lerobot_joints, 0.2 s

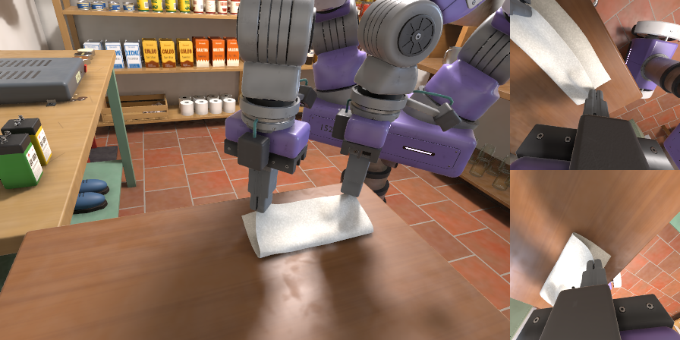R joints -12 47 -6 85 -19 53 20, 529 -117 874, 0 0 -100, 0 -100 0, 1. L joints -19 43 9 105 -34 48 -38, 423 -10 874, 0 0 -100, -100 0 0, 0. Torso joints 169. Camera 835 11 1137, -76 -35 -54, -45 89 6
{"right_j1.pos": -12.0, "right_j2.pos": 46.5, "right_j3.pos": -6.2, "right_j4.pos": 84.8, "right_j5.pos": -19.1, "right_j6.pos": 53.4, "right_j7.pos": 19.8, "right_grip.pos": 1, "left_j1.pos": -18.7, "left_j2.pos": 42.8, "left_j3.pos": 9.1, "left_j4.pos": 104.6, "left_j5.pos": -33.7, "left_j6.pos": 47.5, "left_j7.pos": -38.1, "left_grip.pos": 0, "t1.pos": 169.1}

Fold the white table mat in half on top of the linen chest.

{"right_j1.pos": -10.5, "right_j2.pos": 46.4, "right_j3.pos": -6.2, "right_j4.pos": 86.9, "right_j5.pos": -19.8, "right_j6.pos": 51.1, "right_j7.pos": 17.9, "right_grip.pos": 0, "left_j1.pos": -20.8, "left_j2.pos": 44.5, "left_j3.pos": 8.2, "left_j4.pos": 105.3, "left_j5.pos": -34.1, "left_j6.pos": 45.5, "left_j7.pos": -34.3, "left_grip.pos": 0, "t1.pos": 169.1}
